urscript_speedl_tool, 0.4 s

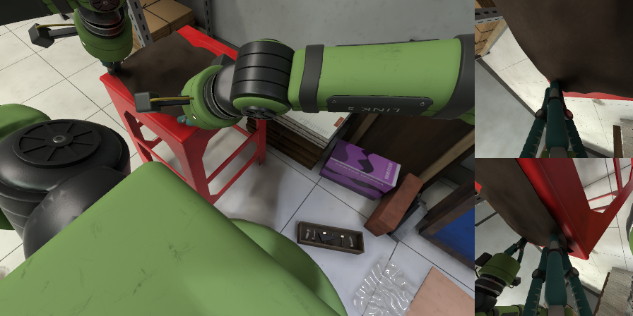R -97 331 297, -54 70 46, 54 71 -45, 21. L -269 335 425, -39 86 33, 66 51 -55, 4. Camera 771, 0 86 51, 100 0 0

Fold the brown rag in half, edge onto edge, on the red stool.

speedl(in_tool([0.001, 0.007, 0.002, 0.00, 0.00, -0.01]), a=5) # right
rq_move(234) # right
speedl(in_tool([0.000, 0.000, 0.000, 0.00, 0.00, 0.00]), a=5) # left
rq_move(254) # left
